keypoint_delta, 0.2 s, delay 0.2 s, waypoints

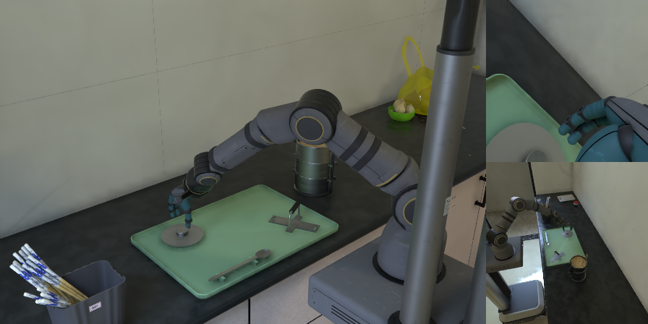R -162 758 1270, -3 100 4, -59 -5 81, 50, tips 13 8 105, 20 70 106, 5 70 105. Base. Camera 819, 0 43 90, 100 1 0

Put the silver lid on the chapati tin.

R500538501500499498500500498t500500500i500499500m500499500 B499499500
